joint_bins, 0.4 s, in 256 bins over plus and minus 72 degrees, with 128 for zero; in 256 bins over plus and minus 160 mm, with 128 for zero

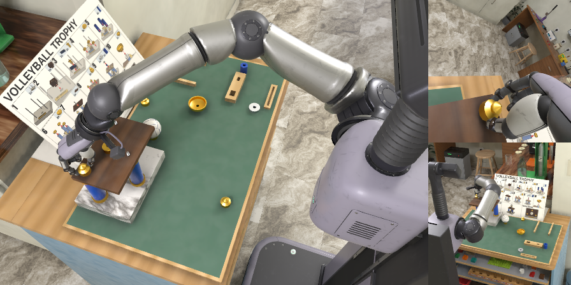R joints 114 7 57 67 -66 -39 18, 617 91 180, 0 1 -100, 81 58 0, 8, tips 5 26 104, 19 55 106, 6 38 59, -9 35 52. Torso joints 742. Base. Camera 207 372 866, 19 -53 -83, -94 -33 -1

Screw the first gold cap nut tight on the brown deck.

128 128 128 128 128 128 128 0 130 123 129 126 134 130 128 128 128 128 128 128 128 128 128 128
